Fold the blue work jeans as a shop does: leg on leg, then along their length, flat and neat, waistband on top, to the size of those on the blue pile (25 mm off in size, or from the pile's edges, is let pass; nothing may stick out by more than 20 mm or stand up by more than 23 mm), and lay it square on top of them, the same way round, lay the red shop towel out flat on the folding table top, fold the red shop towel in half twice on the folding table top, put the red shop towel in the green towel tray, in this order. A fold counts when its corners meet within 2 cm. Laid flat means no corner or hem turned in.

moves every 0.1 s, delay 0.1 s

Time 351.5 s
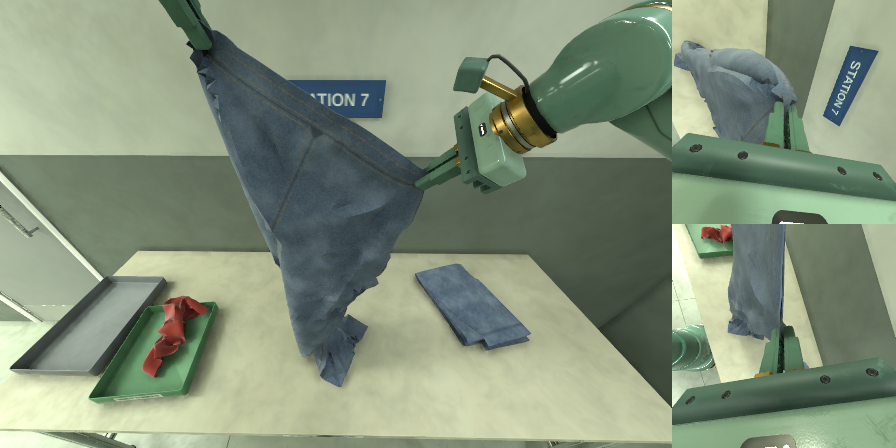C536 R538538336455574550511449585004e621532285 L460494344508576565510435575004e403495280 E500537

R513464501507504492500 L495494498504497500500
R511466501506504492500 L496494498504497500500
R510467502506504493500 L496494499503498501500
R509468502505504493500 L496494499503498501500
R508468502505504493500 L497493499504497500500
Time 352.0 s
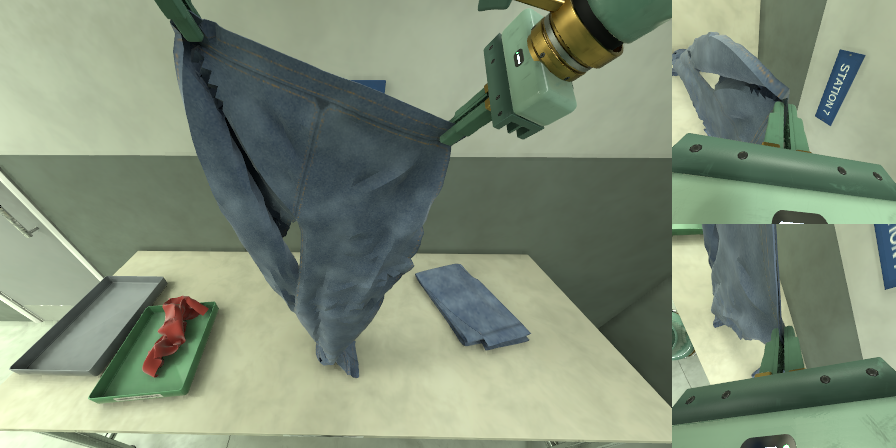C536 R544520337469574560509439579004e617518284 L459492344507572569507431572004e402495279 E500537

R508470501506504492500 L498493499504497500500
R508471501506504493500 L498494499503498500500
R507473501505504493500 L498495498503498501500
R506474502505504494500 L499495498503498501500
R506474503505504494500 L499494499503498501500
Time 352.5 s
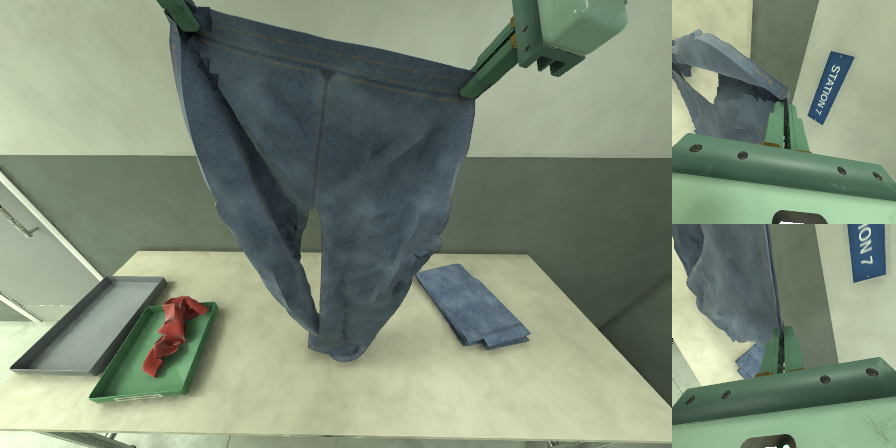C536 R547505338482571568506432573004e613507282 L459489343505569573504427568004e401494278 E500537

R506475503505504494500 L500494499503498500500
R506476502505503494500 L500494499502497500500
R505478500505503494500 L500495499502497501500
R506480500505503495500 L500495499502498501500
R505481501504503495500 L500495498502498501500
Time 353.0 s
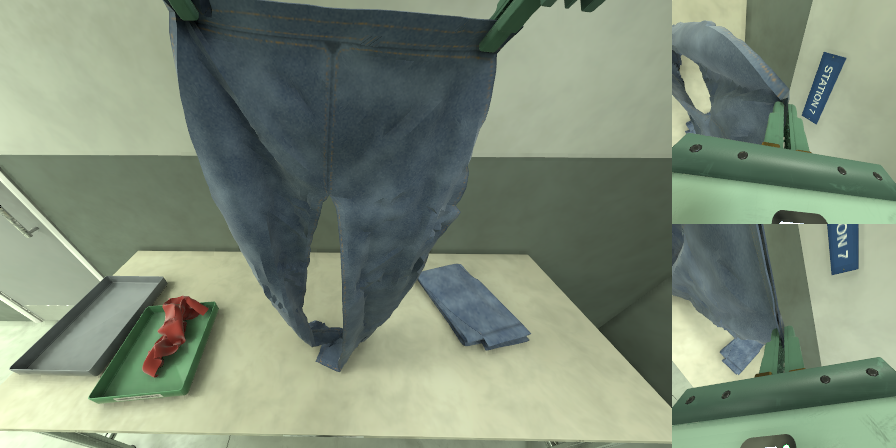C536 R549494339493567574503426567004e608498279 L460487343504566575502425566004e403493278 E500537

R504482501504503495500 L500495498502498500500
R503483501504503496500 L500496499502498500500
R503485501503502497500 L500497499502498501500
R503490501502501498500
L499499499
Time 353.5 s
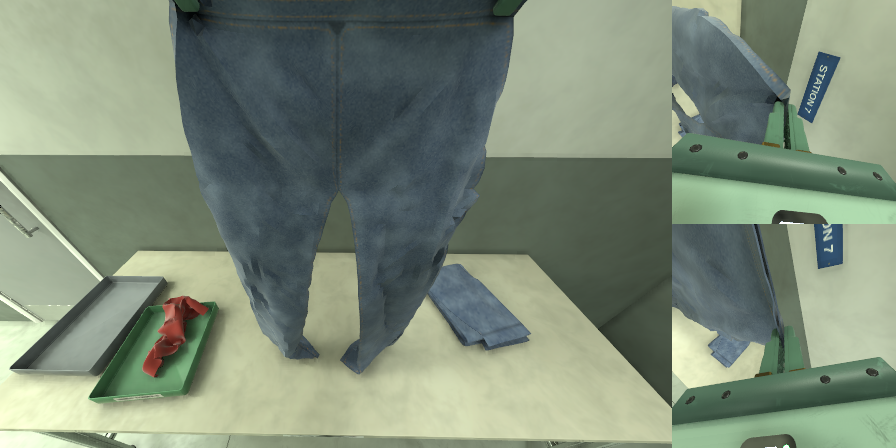C536 R550487340499564577500423564004e605493277 L460485343503564577501423564004e403492278 E500537

hold
hold
hold
hold
L498499499
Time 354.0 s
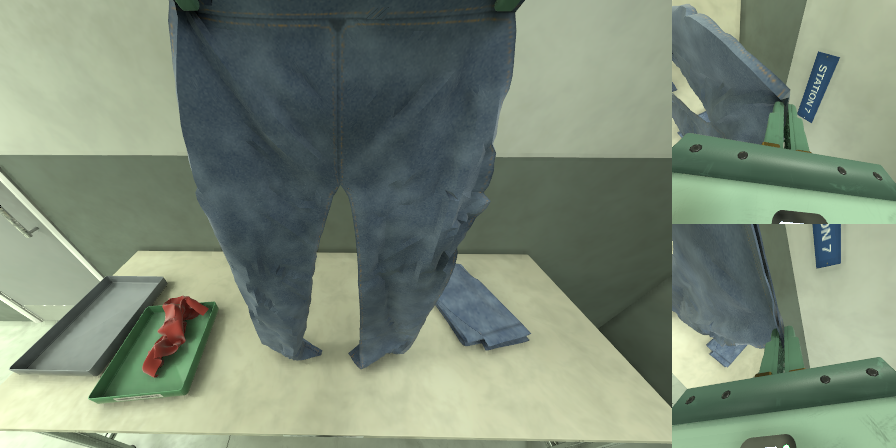C536 R550486340499564577500423564004e605493277 L460485343503564577501423564004e403492278 E500537

R502496500e501495498 L498495500e500494499
R502489501e501486495 L498488500e500488499
R502481500e501477493 L498481499e500481499
R502475499e500473492 L498476498e501477498
R502472499e499472493 L498473499e502475498
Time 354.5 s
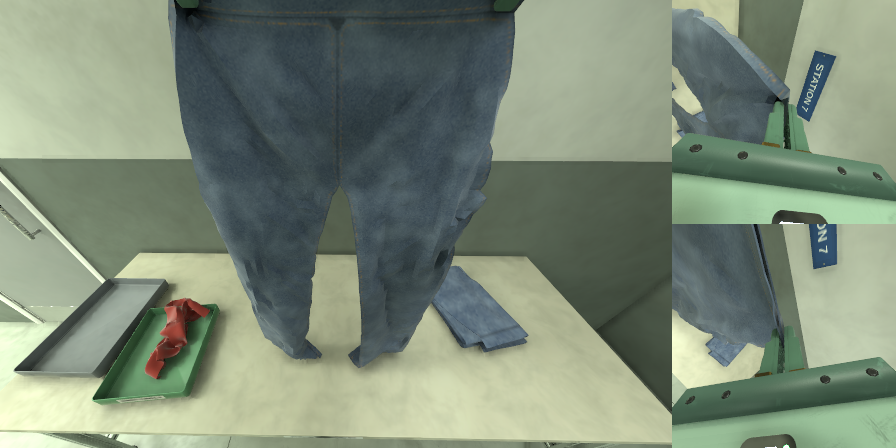C536 R550486341500564577500423564004e605491275 L460484343503564577501423564004e404492277 E500537

R501474499e499474495 L498476499e501476498
R502476500e500475496 L498478500e500477499
R502477500e500476496 L498478500e500478499
R502478500e500477496 L498478500e501478499
R501480500e501478497 L498480499e500479499
